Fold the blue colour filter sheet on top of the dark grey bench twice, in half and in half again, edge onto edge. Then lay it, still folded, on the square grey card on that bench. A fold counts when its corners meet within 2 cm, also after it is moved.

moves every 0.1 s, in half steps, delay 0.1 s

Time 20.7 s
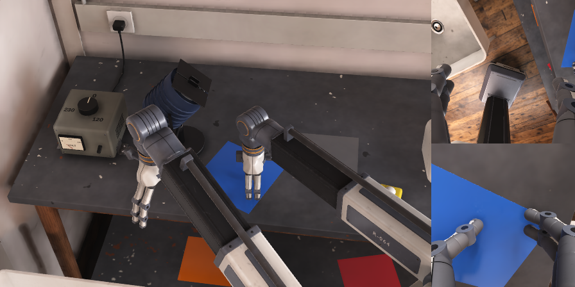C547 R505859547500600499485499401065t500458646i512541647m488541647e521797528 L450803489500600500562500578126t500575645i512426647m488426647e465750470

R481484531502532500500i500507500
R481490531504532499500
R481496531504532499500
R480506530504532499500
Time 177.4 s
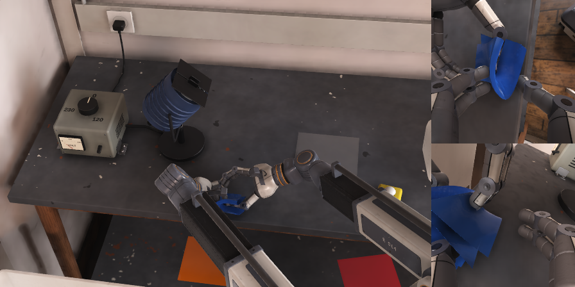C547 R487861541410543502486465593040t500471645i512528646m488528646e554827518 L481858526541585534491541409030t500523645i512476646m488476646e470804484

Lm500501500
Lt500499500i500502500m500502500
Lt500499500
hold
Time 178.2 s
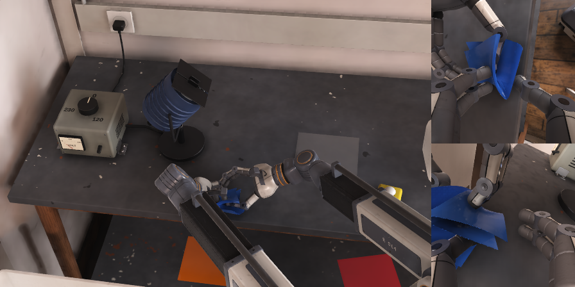C547 R487861541410543502486465593040t500471645i512528646m488528646e554827518 L481858526541585534491541409024t500520645i512479646m488479646e470804484

L501498498502500500500t500499500m500501500
L501498496504500501500
L499498496506500501500t500499500i500501500m500501500
L499498496508500500500t500499500i500501500m500501500
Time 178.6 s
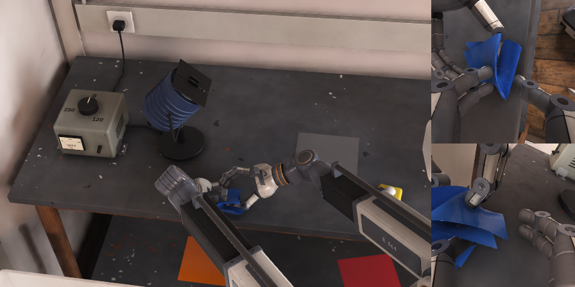C547 R487861541410543502486465593040t500471645i512528646m488528646e554827518 L481858525541584536491543410022t500519645i512480646m488480646e470804482

L501498496511500501500
L501498496513500501500t500499500i500501500m500501500
L501498496515500501500m500501500
L499500494515500501500t500499500i500501500
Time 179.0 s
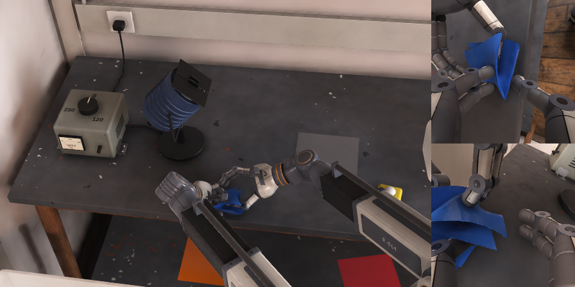C547 R487861541410543502486465593040t500471645i512528646m488528646e554827518 L481858525541581543491551414020t500518645i512481646m488481646e470806478

L499500494517500502500m500501500
L501498496517500502500t500499500i500501500m500501500
L501498496517500502500
L501500494517500502500t500499500i500501500m500501500
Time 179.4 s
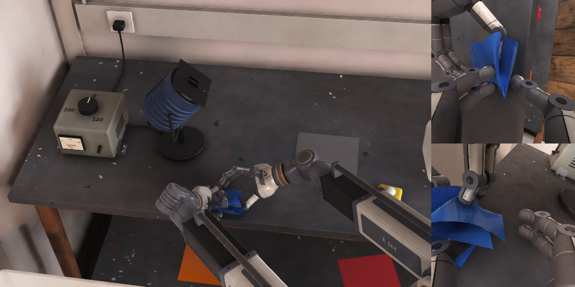C547 R487861541410543502486465593040t500471645i512528646m488528646e554827518 L480858525539576552490560421018t500517645i512482646m488482646e471808472

L501500494516500500500
L501498494516498500500t500499500i500501500m500501500
L499498496515498501500i500501500
L501498496513500501500t500497501i500503501m500503501
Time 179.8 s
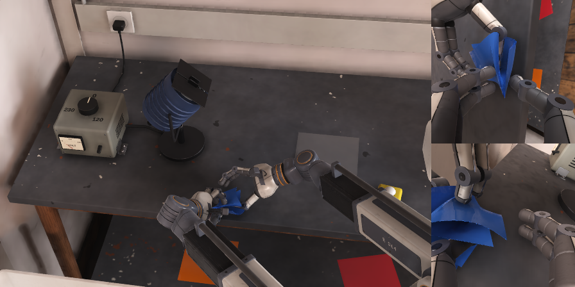C547 R487861541410543502486465593040t500471645i512528646m488528646e554827518 L480858524539569561490569428016t500516645i512483646m488483646e472811467

L501500496513500501500t500497501
L501498496511500501500t500496501i500504501m500503501
L500498498509500502500t500495500i500505500m500505500
L501498498t500494500i500506500m500505500
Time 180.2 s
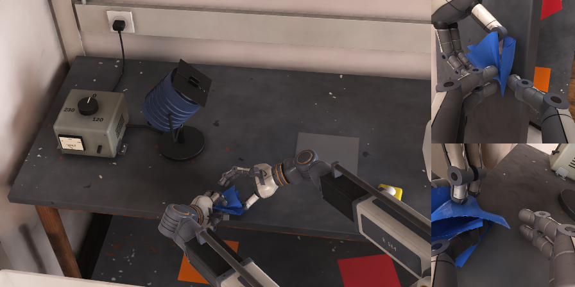C547 R487861541410543502486465593040t500471645i512528646m488528646e554828518 L480858524538565566489574433008t500512646i512487647m488486647e472814464

L501498498504500499500t500494500i500506500m500505500
Lt500494500i500506500m500505500
Lt500493499i500506499m500506499
Lt500497499i500507499m500507499
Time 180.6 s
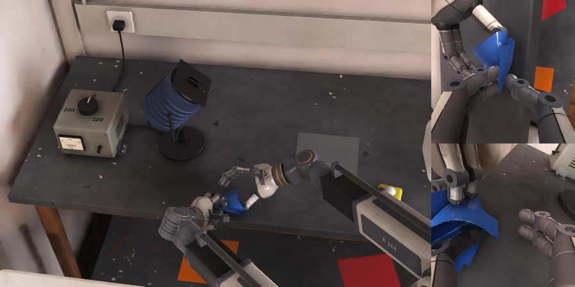C547 R487861541410543502486465593039t500471645i512528646m488528646e554827518 L480858523538564567490575435002t500509647i512491648m488489648e472814463

Li500508499m500507499
Li500508499m500508499
Lm500508499
Lt500493497i500505498m500504498
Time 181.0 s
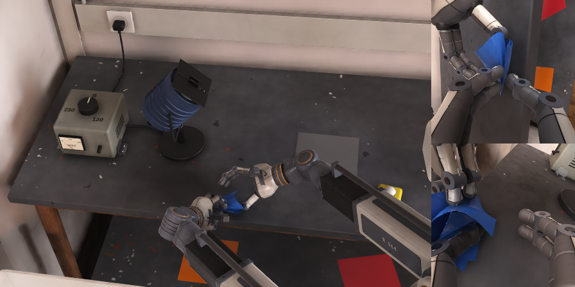C547 R487861541410543502486465593039t500471645i512528646m488528646e554827518 L480858523538564567490575435001t500512648i512495648m488493648e472814463

Lt500489496i500506497m500505497
hold
hold
hold
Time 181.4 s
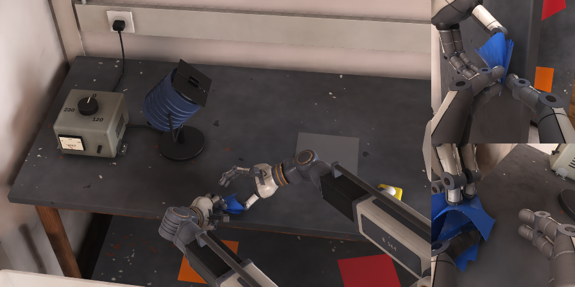C547 R487861541410543502486465593039t500471645i512528646m488528646e554827518 L480858523538564567490575435001t500511648i512495648m488492648e472814463

hold
R501498498
R504496499
R507492502
R510490506
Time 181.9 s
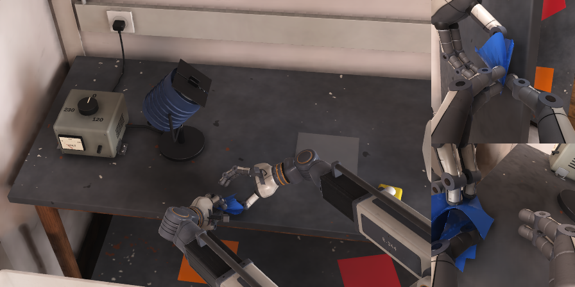C547 R487861542410543502486465593041t500470646i512528646m488528646e554827518 L480858524538564567490575435000t500511648i512495648m488493648e472814463

R513492509
R515494511t500501500
R515494513t500502499
R515494513
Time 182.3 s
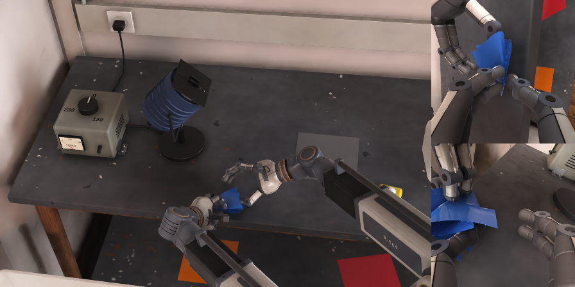C547 R490860544410544502486465593041t500469646i512528646m488528646e556826521 L480858524538564567490575435000t500511648i512494648m488493647e472814463

R515496513
R515496513
R515496513
R515496511
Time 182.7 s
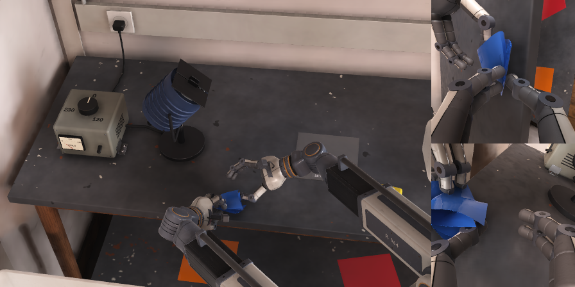C547 R493859547410544502486465593040t500471645i512528646m488528646e559826523 L480858524538564567490575435000t500511648i512494648m488493647e472814463

R515496511
R515494511
R511494510
R507496504
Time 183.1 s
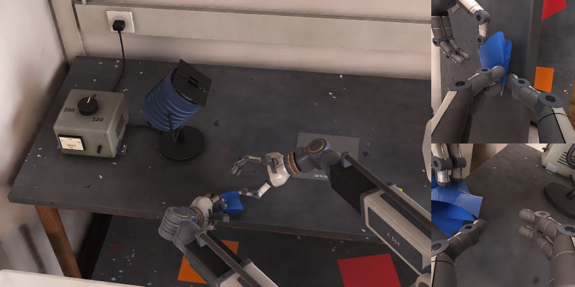C547 R496859550410544502486465593040t500471645i512528646m488528646e561825525 L480858524538564567490575435000t500511648i512494648m488493647e472814463

hold
R502498500
hold
hold
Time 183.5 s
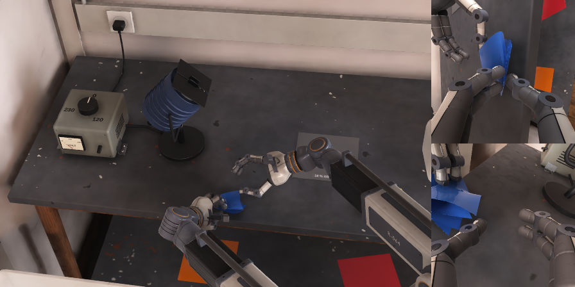C547 R496859550410544502485465593040t500471645i512528646m488528646e561826526 L480858524538564567490575435000t500511648i512494648m488493647e472814463

R504494499 L500494498498500500500
R506490499 L498490500498498500500
R511486501 L499482502495498497500
R513480503 L497476503493496496500
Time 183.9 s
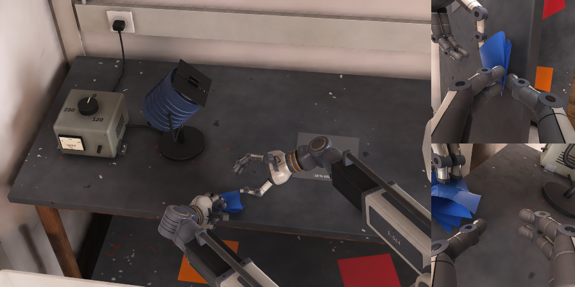C547 R497858550410544502485465593040t500471645i512528646m488528646e562825526 L480857524538565566491574433000t500511648i512494648m488493647e472813464

R518474506 L495470505488496495500
R522470505 L494468508484494494500
R524470506 L492466510479494491500
R524470506 L491466513477492489500
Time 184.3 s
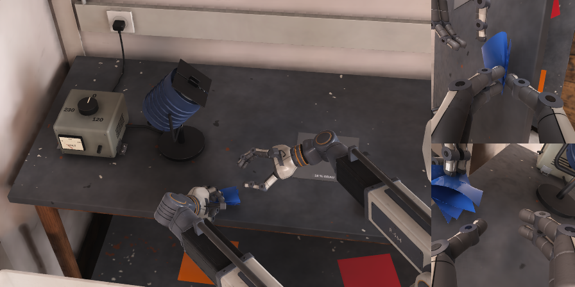C547 R501853552410544502485465593040t500471645i512528646m488528646e565820527 L478851525539570560497566425000t500511648i512494648m488493647e470805469

R524468506 L491468513477492489500
R524470504 L493472512477490489500
R519474503 L493474512477490491500
R516478504 L491474515477490491500
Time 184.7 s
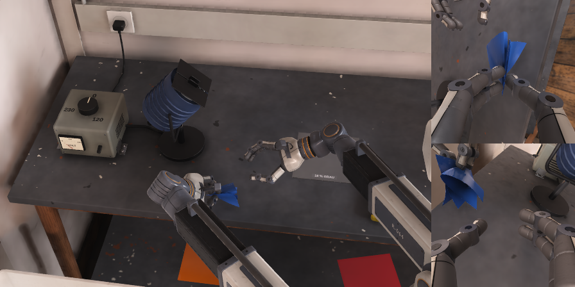C547 R506847553410544502485465593040t500471645i512528646m488528646e569816528 L477846528541576550507552415000t500511648i512494648m488493647e467798477

R511484503 L491476515477490491500
R508490500 L493478512477490491500
L496480509480492493500
R501496498 L496484507484492496500
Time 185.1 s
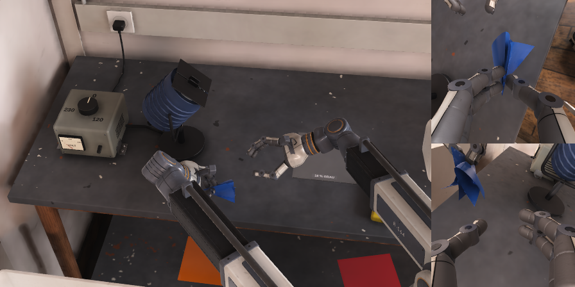C547 R508845554410544502486465593040t500471645i512528646m488528646e571814528 L475842531543581540516537409000t500511648i512494648m488493647e464792485

L497490505489494497500
L499492502
L500494500498500499500
hold
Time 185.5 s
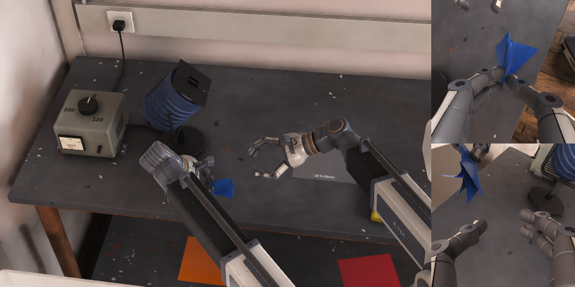C547 R508845554410544502485465593040t500471645i512528646m488528646e571814528 L474840532543582537519532407000t500511648i512494648m488493647e463790488

hold
hold
L501498498502500501500
L501498498507498504500
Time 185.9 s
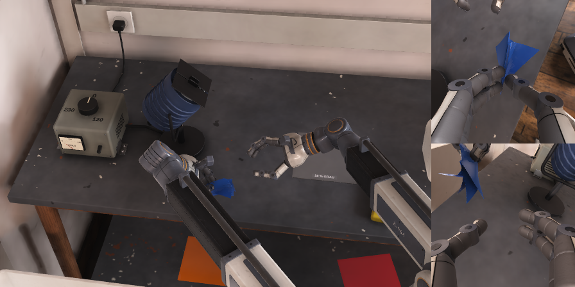C547 R508845554410544502485465593040t500471645i512528646m488528646e571814528 L474840532543582537518532407000t500511648i512494648m488493647e463790488

L503498495514498507500
L505498495521498509500
L505500495526498512500
L505502495529496516500
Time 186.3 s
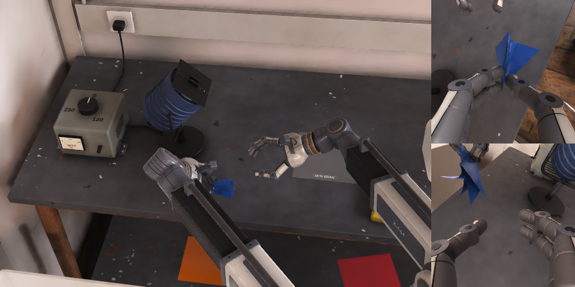C547 R508845554410544502485465593040t500471645i512528646m488528646e571814528 L475841531537579548517545413000t500511648i512494648m488493647e467792481

L507502494529496516500
L507504494529496516500
L505504495529494516500
L505504495531492515500
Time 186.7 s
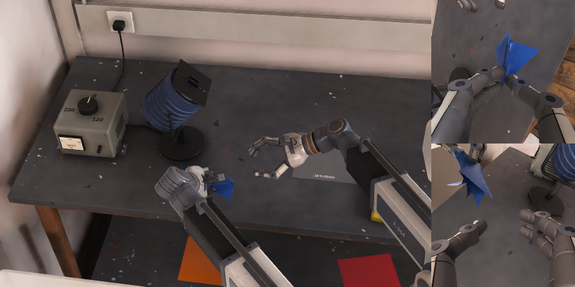C547 R508845554410544502485465593040t500471645i512528646m488528646e571814528 L475842531527571565514564424000t500511648i512494648m488493647e474797471

L507506494531492515500
L507506494528492514500
L507506494528492514500
L505506495528490514500
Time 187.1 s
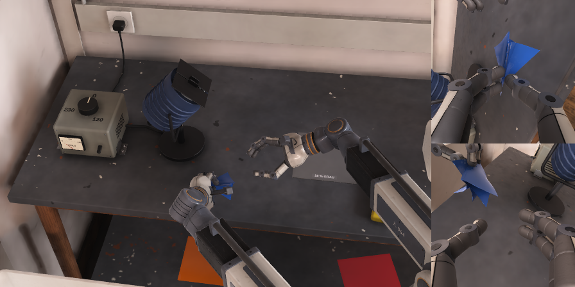C547 R508845554410544502485465593040t500471645i512528646m488528646e571814528 L476843531516558580511579440000t500511648i512494648m488493647e481804461

L505508495528490514500
L505510495528488512500
L507510494528488512500
L507510496526488512500
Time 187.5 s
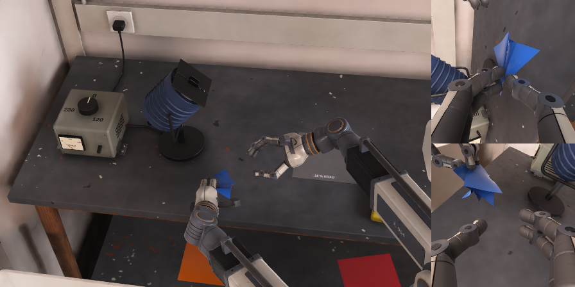C547 R508845554410544502485465593040t500471645i512528646m488528646e571814528 L477845530504543590507590457000t500511648i512494648m488493647e488814454

L505510497526488512500
L505510497525488510500
L505508497522488507500
L503508497516490506500
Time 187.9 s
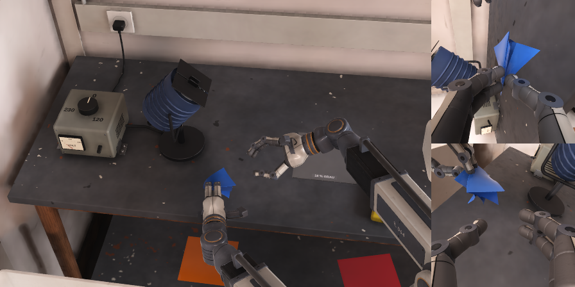C547 R508845554410544502485465593040t500471645i512528646m488528646e571814528 L478847530494527596504596473000t500511648i512494648m488493647e494823451

L501506496512492505500
hold
L501498498504498501500
hold
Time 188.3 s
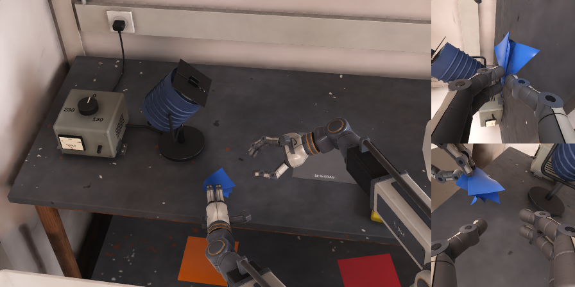C547 R508845554410544502485465593040t500471645i512528646m488528646e571814528 L478849530490521597502598479000t500511648i512494648m488493647e496826450

hold
hold
L500500498
L500504498
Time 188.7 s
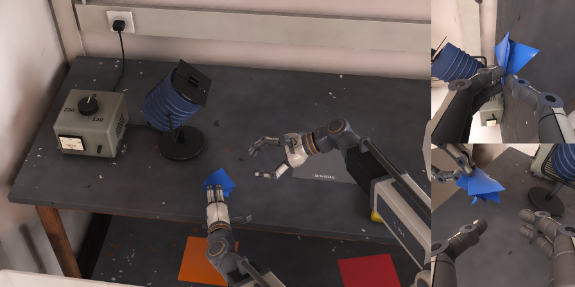C547 R508845554410544502485465593040t500471645i512528646m488528646e571814528 L478849530490521597502598479000t500511648i512494648m488493647e496826450

L501510496
L502512491
L501514487498500500500
L499514486
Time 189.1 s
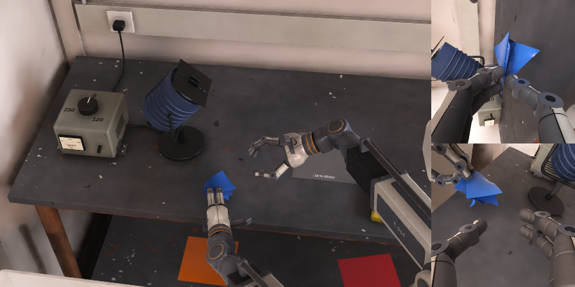C547 R508845554410544502485465593040t500471645i512528646m488528646e571814528 L478852529489521597502598479000t500511648i512494648m488493647e496829449

L501516485
L500514484498500499500
L500512482
L499510480
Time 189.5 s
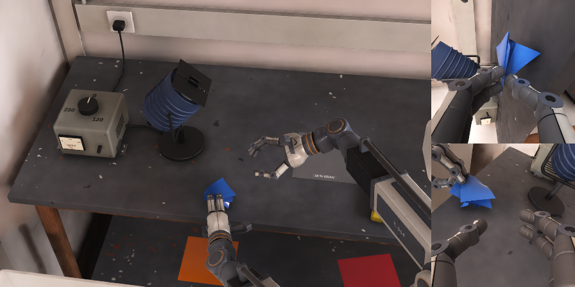C547 R508845554410544502485465593040t500471645i512528646m488528646e571814528 L478855526490523597502597477000t500511648i512494648m488493647e496830447

L499508480498500500500
L500508482
L501506485498500500500
L501502489
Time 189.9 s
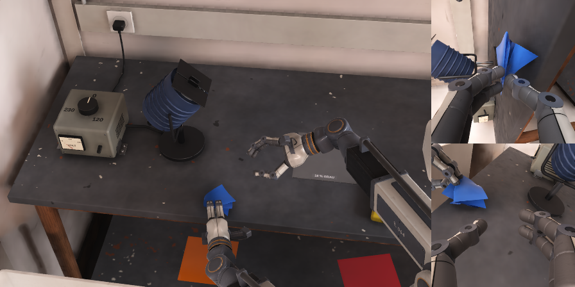C547 R508845554410544502485465593040t500471645i512528646m488528646e571814528 L477857522489524597502597476000t500511648i512494648m488493647e496831444

hold
hold
hold
hold
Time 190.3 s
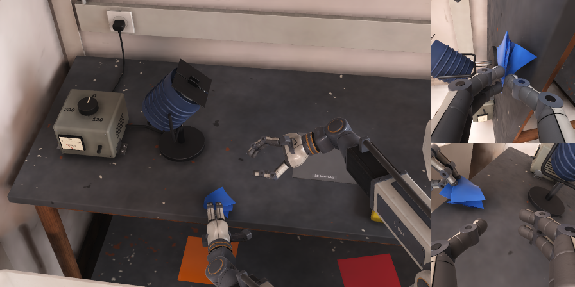C547 R508845554410544502485465593040t500471645i512528646m488528646e571814528 L478857522489524597502597476000t500511648i512494648m488493647e496831443

hold
hold
Rt500499500i500501500m500501500
R501498498498502500500t500497500i500503500m500504500 L500494498
R501502496495504503500 L500492498
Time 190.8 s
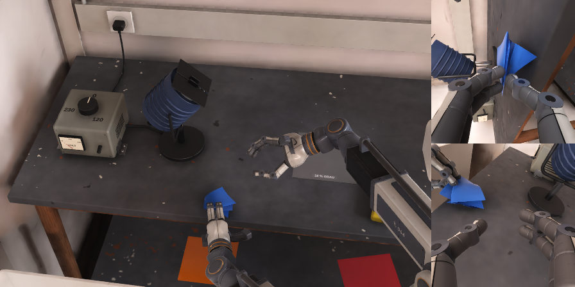C547 R508845554410544502486465593041t500470645i512528646m488528646e571814528 L478857522489524597502597476000t500511648i512494648m488493647e496831443

R501504494493504504500t500496500i500504500m500504500 L500488498
R502506491493504504500t500496500i500504500m500504500 L502488500502500500500
R502506491495502503500t500496500i500505500m500504500 L502486500
R500506492495502503500t500496500i500505500m500504500 L502484500504500499500
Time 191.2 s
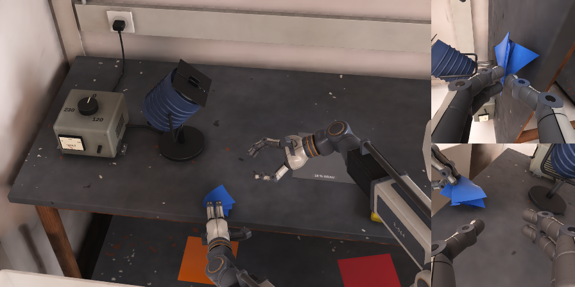C547 R508847552409541503489469595050t500466645i512533646m488533646e571817526 L478855522490523597502597477000t500511648i512494648m488493647e496830443

R501506494493502504500t500496500i500504500m500504500 L500484498
R500506492493504504500t500495500i500504500m500505500 L500486498502500501500
R500506492495504503500i500504500 L500488498502500501500
R500506490497502503500t500495500i500505500m500505500 L502490500
